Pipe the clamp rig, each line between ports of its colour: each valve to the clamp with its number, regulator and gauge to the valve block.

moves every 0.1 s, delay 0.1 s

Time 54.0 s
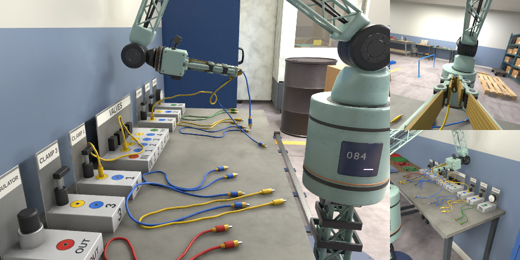C518 R533538530599517499499500400012e509421524

hold
hold
hold
hold
hold
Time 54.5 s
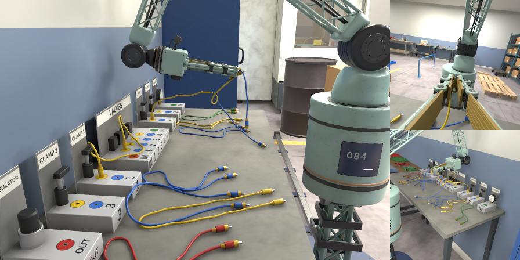C518 R533538530599517499499500400012e509421524

hold
hold
hold
hold
hold
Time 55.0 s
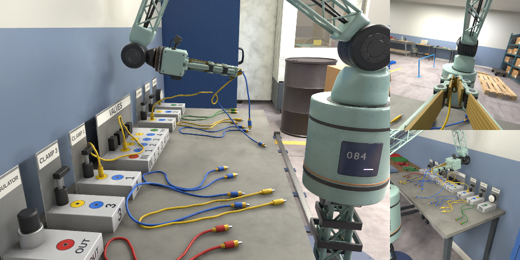C518 R533538530599517499499500400012e509421524

hold
hold
hold
hold
hold
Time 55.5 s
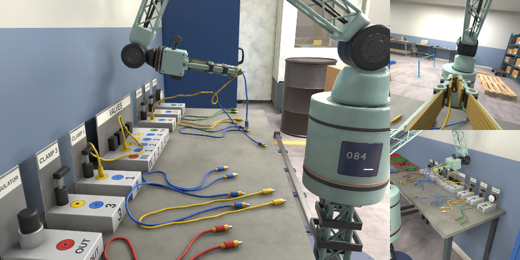C518 R533538530599517499499500400012e509421524

hold
hold
hold
hold
hold
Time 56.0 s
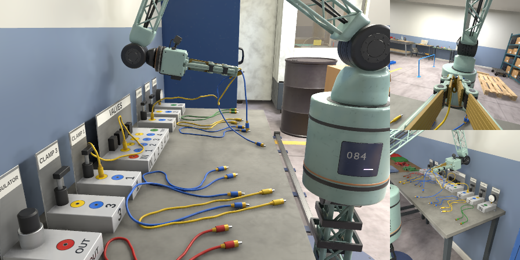C518 R533538530599517499499500400012e509421524

hold
hold
hold
hold
hold
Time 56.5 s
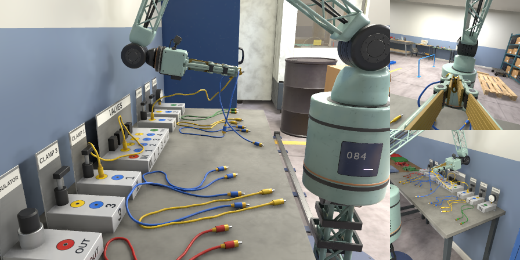C518 R533538530599517499499500400012e509421524

hold
hold
hold
hold
hold
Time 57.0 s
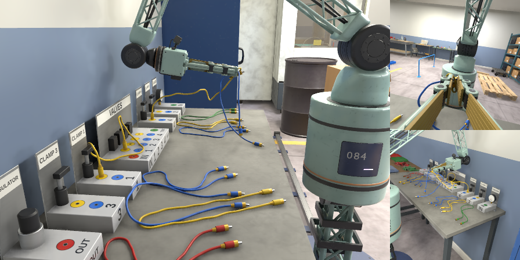C518 R533538530599517499499500400012e509421524

hold
hold
hold
hold
hold
